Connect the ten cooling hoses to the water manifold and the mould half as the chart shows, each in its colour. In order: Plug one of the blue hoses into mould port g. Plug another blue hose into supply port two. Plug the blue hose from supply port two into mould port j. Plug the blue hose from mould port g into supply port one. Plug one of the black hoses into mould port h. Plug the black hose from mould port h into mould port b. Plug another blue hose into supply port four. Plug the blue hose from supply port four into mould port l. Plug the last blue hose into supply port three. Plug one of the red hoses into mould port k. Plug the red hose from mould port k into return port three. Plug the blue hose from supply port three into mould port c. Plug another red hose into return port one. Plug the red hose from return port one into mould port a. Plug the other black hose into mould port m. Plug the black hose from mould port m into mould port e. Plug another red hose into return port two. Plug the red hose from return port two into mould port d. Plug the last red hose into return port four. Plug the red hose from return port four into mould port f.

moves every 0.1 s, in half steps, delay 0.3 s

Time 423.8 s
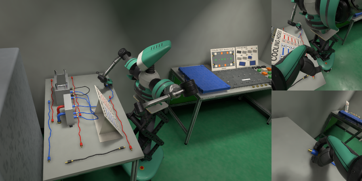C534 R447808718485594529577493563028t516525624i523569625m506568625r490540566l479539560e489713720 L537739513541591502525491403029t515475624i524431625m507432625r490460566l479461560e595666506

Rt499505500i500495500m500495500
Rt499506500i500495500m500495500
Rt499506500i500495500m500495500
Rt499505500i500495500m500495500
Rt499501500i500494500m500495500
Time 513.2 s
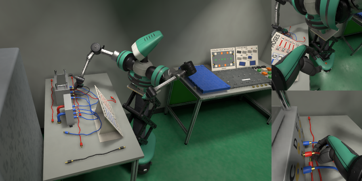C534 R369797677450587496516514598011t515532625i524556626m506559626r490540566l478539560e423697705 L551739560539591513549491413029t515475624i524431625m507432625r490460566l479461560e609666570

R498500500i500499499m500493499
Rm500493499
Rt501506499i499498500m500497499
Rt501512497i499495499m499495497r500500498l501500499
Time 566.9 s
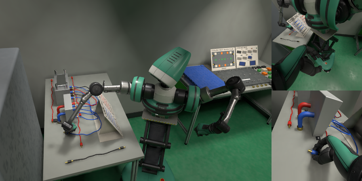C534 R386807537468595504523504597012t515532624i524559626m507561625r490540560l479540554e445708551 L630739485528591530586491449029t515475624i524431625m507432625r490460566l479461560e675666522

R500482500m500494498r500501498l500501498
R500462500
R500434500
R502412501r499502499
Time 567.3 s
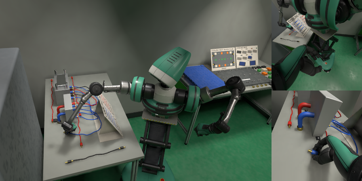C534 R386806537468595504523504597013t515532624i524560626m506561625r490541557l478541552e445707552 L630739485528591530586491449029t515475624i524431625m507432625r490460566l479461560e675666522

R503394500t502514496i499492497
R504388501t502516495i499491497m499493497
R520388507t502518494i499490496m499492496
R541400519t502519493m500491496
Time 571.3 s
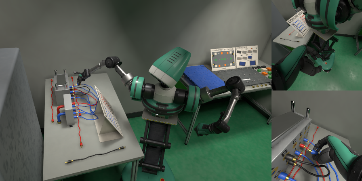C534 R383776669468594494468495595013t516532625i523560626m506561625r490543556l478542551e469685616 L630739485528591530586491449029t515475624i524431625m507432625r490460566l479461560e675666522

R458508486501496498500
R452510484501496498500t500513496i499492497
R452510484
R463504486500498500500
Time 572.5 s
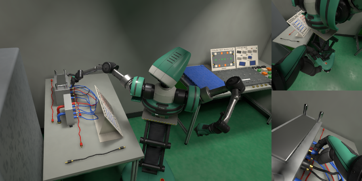C534 R368778665469595494466495594013t516532625i524560625m506561625r490543556l478542551e463698615 L630739485528591530586491449029t515475624i524431625m507432625r490460566l479461560e675666522

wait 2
R500500497
hold
Rt499513496i499493498
hold
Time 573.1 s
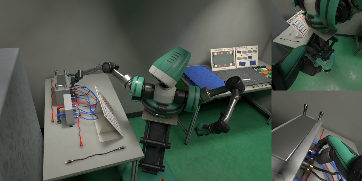C534 R368778665469595494466495594013t516532625i524560625m506561625r490543556l478542551e463698615 L630739485528591530586491449029t515475624i524431625m507432625r490460566l479461560e675666522

hold
R498500499t500514496i499492498m499494497
R496500499t500516495i499491497m499493497
Rt500517494i499490497m500492496
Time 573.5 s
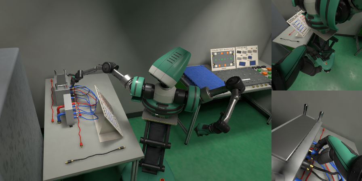C534 R368778664469595494466495594013t515533624i524560626m506561625r490543556l478542551e463698615 L630739485528591530586491449029t515475624i524431625m507432625r490460566l479461560e675666522

Rt501518494
hold
hold
R512500501
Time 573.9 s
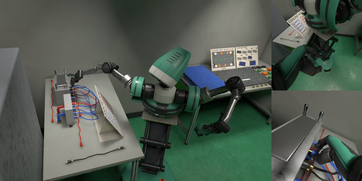C534 R368778665469595494466495594012t515533624i524560626m506561625r490543556l478542551e463698615 L630739485528591530586491449029t515475624i524431625m507432625r490460566l479461560e675666522

R530500507
R551500516
R560498523t500513496i498494498m499494497
R545498517e521472511
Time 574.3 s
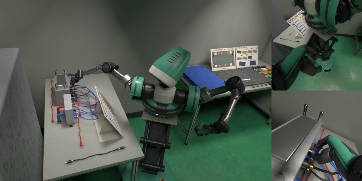C534 R369778665469595493466495594012t515533624i524560626m507561625r490543556l478542551e464696615 L630739485528591530586491449029t515475624i524431625m507432625r490460566l479461560e675666522

hold
hold
hold
hold
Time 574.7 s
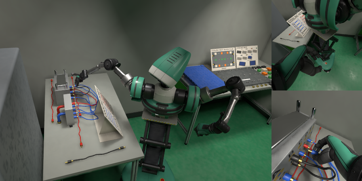C534 R379778668469595494466495594013t515532624i524560626m506561625r490543556l478542551e468690617 L630739485528591530586491449029t515475624i524431625m507432625r490460566l479461560e675666522

hold
R502496501
R500496503
R500498503
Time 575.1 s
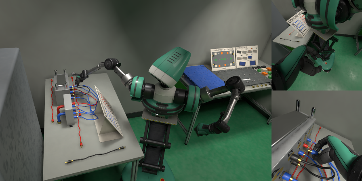C534 R378779668469595493466495594013t514532624i524560626m506561625r490543556l478542551e468690617 L630739485528591530586491449029t515475624i524431625m507432625r490460566l479461560e675666522

hold
hold
hold
R486498495499504502500
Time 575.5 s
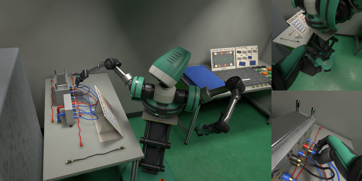C534 R379778668469595494466495594013t514532624i524560626m506561625r490543556l478542551e468690617 L630739485528591530586491449029t515475624i524431625m507432625r490460566l479461560e675666522

R471498488499506502500
R462500484499506502500
R462500484500506503500
R470500487
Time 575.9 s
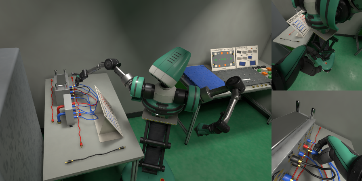C534 R376778667468595494468496595013t514533624i524560626m506561625r490543556l478542551e467692616 L630739485528591530586491449029t515475624i524431625m507432625r490460566l479461560e675666522

R479500491
R485498496
R490498497
hold
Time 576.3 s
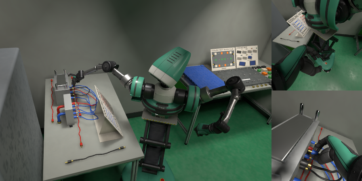C534 R369778665467594495471495595013t514533624i524560626m506561625r490543556l478542551e463696614 L630739485528591530586491449029t515475624i524431625m507432625r490460566l479461560e675666522

hold
hold
hold
hold
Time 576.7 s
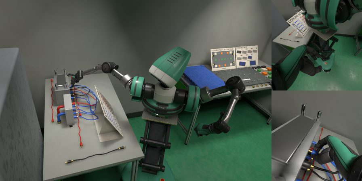C534 R368778664467594495471495595013t514533624i524560626m506561625r490543556l478542551e462697614 L630739485528591530586491449029t515475624i524431625m507432625r490460566l479461560e675666522

R498500499
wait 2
R495502496500504500500t502515495i499492497m500493497
R490502493500510500500t502517494i499491497m500492497
R486500492500510500500t502519493i499490496m500491496
R485500493t503522492i498489496m499490496
Rt505524491i498488496m499488495
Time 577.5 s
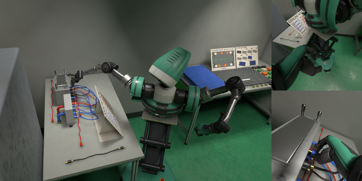C534 R368778664467594495473495596013t514533624i524560625m506561625r490543556l478542551e461698613 L630739485528591530586491449029t515475624i524431625m507432625r490460566l479461560e675666522

R491502496500498500500t507525491
R494504495
R495504496500498500500
hold
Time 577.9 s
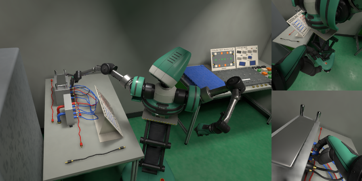C534 R367778664467594497476495597011t512533624i524558625m506561625r490543556l478542551e460699612 L630739485528591530586491449029t515475624i524431625m507432625r490460566l479461560e675666522

hold
Rt506524491
R497502498t503512497i499495498m500494498
R501502498t499500500i500501500m500500501
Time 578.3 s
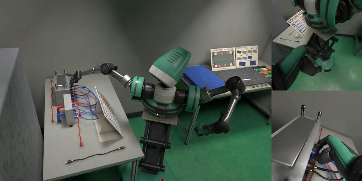C534 R366778664467594496475495597011t513533624i524558625m506561625r490543556l478542551e460699612 L630739485528591530586491449029t515475624i524431625m507432625r490460566l479461560e675666522

R504504501496506502500t500499500m500501500
R508504503492514504500t500499500i500501500m500502500
R512504504488522506500t500498500i500502500m500502499
R517504508487526507500t500497500i500503500m500503500
R518504509486528509500t501495500i499506500m500504500r500499502l500499501
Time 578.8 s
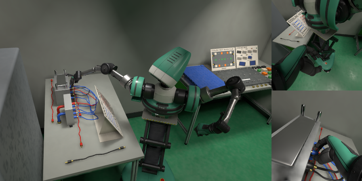C534 R366778664465594496478496597015t513531625i525560626m506563626r490543556l478542551e460699612 L630739485528591530586491449029t515475624i524431625m507432625r490460566l479461560e675666522

R518504509487530510500t501497500i499505500m500502500r500498506l501498505
R518504506487530510500t502499500i499503500r500499505l500499504
R516504505489528511500m500499500r500499503l500499503
R512502504491524508500r500498504l500500502
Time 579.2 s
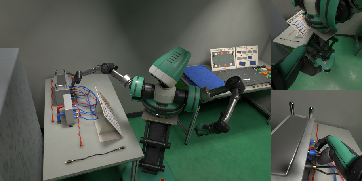C534 R369779665459591494496505600023t513527625i524565626m506567625r490542557l478541551e461698613 L630739485528591530586491449029t515475624i524431625m507432625r490460566l479461560e675666522

R509502504494518505500
Rl501500502
R503500500499502502500r500500502
Rl500500502
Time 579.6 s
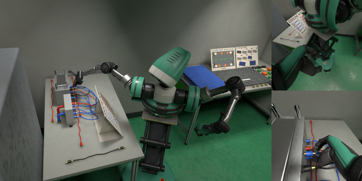C534 R372780666451587496516513598024t515527625i523567626m506566625r490539563l478540556e461696612 L630739485528591530586491449029t515475624i524431625m507432625r490460566l479461560e675666522

Rr500501501l500500502
R500500500t500504500i500496500m500497500r500501501
Rt500506500i500494500m500495500
Ri500494500m500495500
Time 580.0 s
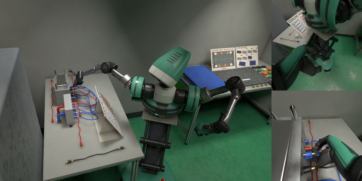C534 R373780666451587496516514598024t515527625i523567626m506566625r490539565l478540558e461696612 L630739485528591530586491449029t515475624i524431625m507432625r490460566l479461560e675666522

Rt500506500i500494500m500495500
Rt500500499i500494500m500495500
Ri500494500m500494500
Ri500494499m500494499
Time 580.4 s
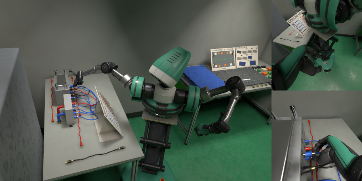C534 R373780666451587496516514598014t515532625i523561626m506561625r490540566l478540559e461696612 L630739485528591530586491449029t515475624i524431625m507432625r490460566l479461560e675666522

Ri500493499m500494499
Rm500494499
Rt500501500i500495499
Ri500501500m500494500
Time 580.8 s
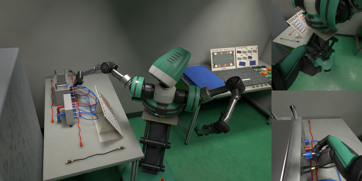C534 R373780666451587496516514598010t515530624i524553625m506556626r490540566l478540559e461696612 L630739485528591530586491449029t515475624i524431625m507432625r490460566l479461560e675666522

Rm500494500
Rt501503500i499500500m500498499
Rt501509498i499496499m499496497r500500499
Rt502515497i498493498m499494496r500500497l501500498
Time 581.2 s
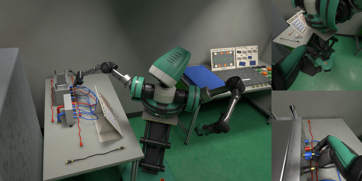C534 R373780666451587496516514598008t514528625i524551625m507552627r490540566l478540559e461696612 L630739485528591530586491449029t515475624i524431625m507432625r490460566l479461560e675666522

Rt502516496i498493498m499492496
Rt501510498i499496499m499495498r500500497l501501497
Rm499494498r500500497
R497500500l500500498
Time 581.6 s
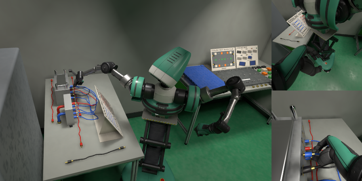C534 R373780666451587496516514598006t514530625i523550625m507552626r490540564l479540558e461696612 L630739485528591530586491449029t515475624i524431625m507432625r490460566l479461560e675666522

R492500497i499495498r500500497l500500498
R486500492t502511497l500500498
R480502490t502512497i499494498m499493497r500501497l500501498
R478502489t503514497m499492496l500501498
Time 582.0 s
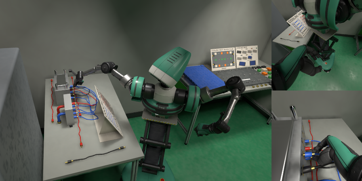C534 R373780666451587496516514598006t514530625i524550626m506552627r490540561l479540555e461696612 L630739485528591530586491449029t515475624i524431625m507432625r490460566l479461560e675666522

R478504489499500502500t504514497i498493498r500501498l500501498
R477504487t504515496i497493497m500490495r500501498l500501498
R481504485t504517495i497492497m499489495
R484502485m499489495r500501499
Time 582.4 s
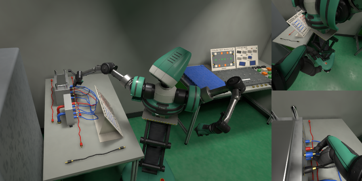C534 R372780666451587496517514598004t512532624i524549625m506552627r490541558l478541553e460698612 L631739485527591530586491449029t515475624i524431625m507432625r490460566l479461560e675666522

R483500487t505516495r500501499
R483500492
R484504495
R485506496
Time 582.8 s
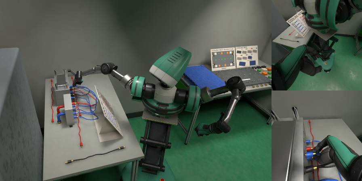C534 R371779666451587496517514598003t511533624i524550626m506552626r490542556l478542551e460698611 L631739486527591530586491449029t515475624i524431625m507432625r490460566l479461560e675666522

R487506490
hold
R487506487
hold
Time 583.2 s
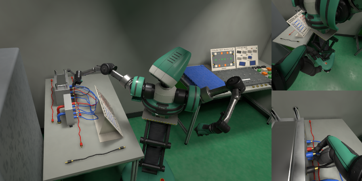C534 R370779666451587496517514598003t511533624i524549625m506552626r490542556l478542551e460699611 L631739485527591530586491449029t515475624i524431625m507432625r490460566l479461560e675666522

hold
R495504494
R501504498
R506504499
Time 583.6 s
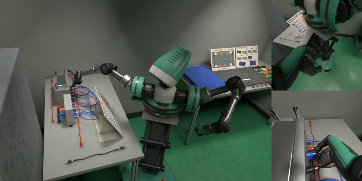C534 R370779666451587496517514598003t511533624i524550626m506552627r490542556l478542551e460699611 L630739486528591530586491449029t515475624i524431625m507432625r490460566l479461560e675666522

R507504500
R507502500
hold
hold
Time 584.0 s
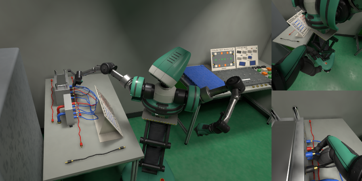C534 R371779666450587496516514598003t512533624i524550626m506552627r490542556l478542551e460697612 L630739485528591530586491449029t515475624i524431625m507432625r490460566l479461560e675666522

Rr499501500
Rt504511497i499498499m499496497r500500502l501499501
Rt503501499i500509500m500508498r500498506l501497503
Rt503494500i500517500m500515498r500498505l500498505
Rt502492500i500517500m500515499r500498507l500499504
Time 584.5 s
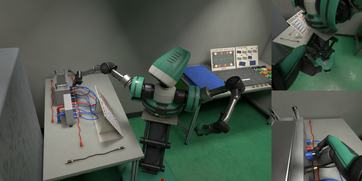C534 R371779666450587495516515598003t512532624i524550626m506552627r490543556l478542551e461697612 L630739485528591530586491449029t515475624i524431625m507432625r490460566l479461560e675666522

Rt501492500i499513499m500511500l500500503
Rt500497500i499505499m500504500r500500504
Ri499501500l500500502
R500496500m500499500
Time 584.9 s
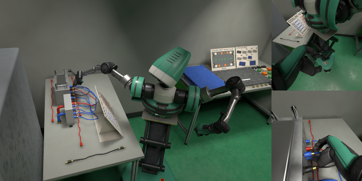C534 R372780666451587496516514598027t515525624i524567626m506568625r490540564l478540556e461697612 L630739485528591530586491449029t515475624i524431625m507432625r490460566l479461560e675666522

R508478503l500500502
R515454507l501500501
R515428507
R510412503l501500501e533450510
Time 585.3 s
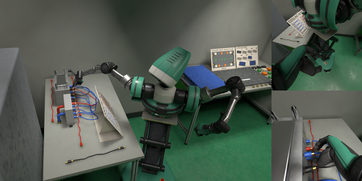C534 R372778666451587495516514598029t515525624i523569626m506569625r490540566l478540558e461695612 L630739485528591530586491449029t515475624i524431625m507432625r490460566l479461560e675666522

R506402502
R502404501
R500422500
R498444499
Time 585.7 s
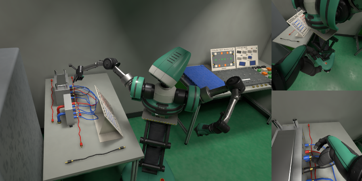C534 R374761667450587496517514598028t515525624i523569626m506568625r490540566l479539560e467685614 L630739485528591530586491449029t515475624i524431625m507432625r490460566l479461560e675666522

R500470500
hold
R500500500
hold
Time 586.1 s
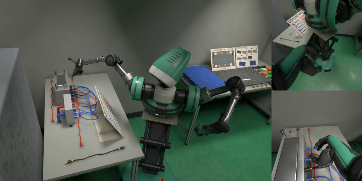C534 R374749667451587496516514598028t515525624i523569626m506568625r490540566l479539560e470680613 L630739485528591530586491449029t515475624i524431625m507432625r490460566l479461560e675666522

hold
B497499503
B490496509
B482493516
B475490523
B469487529
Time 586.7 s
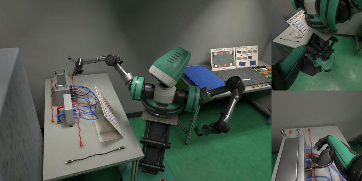C534 R374748666451587495516514598028t515525624i523569626m506568625r490540566l479539560e469680614 L630739486527591531586491450029t515475624i524431625m507432625r490460566l479461560e675666525

B463484534
B458482539
B453480544
B449479548
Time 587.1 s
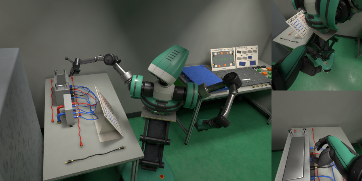C534 R365749664451587492509514599028t515525624i523569626m506568625r490540566l479539560e463680619 L633739502525591533589491456029t515475624i524431625m507432625r490460566l479461560e675666546

B446477550
B445476551
B444475552
B445476552
